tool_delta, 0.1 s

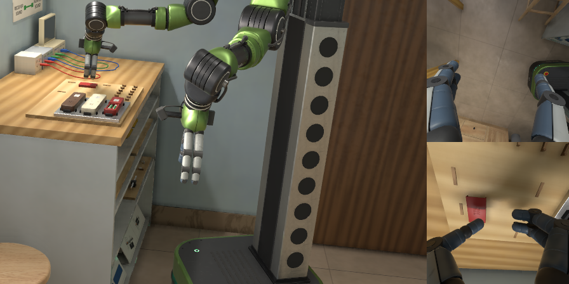R -386 556 2171, -7 100 -3, 20 -2 -98, 43, tips 0 -30 130, 12 29 130, -12 30 131. L -11 516 1302, -7 99 -10, -14 9 99, 126, tips 0 75 145, 12 -74 147, -12 -74 147. Base. Camera 1413, 3 33 94, 100 -10 0

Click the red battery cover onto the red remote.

R501459512499508522501t500500500i500500500m500500500 L500500500500500500500 B500500500
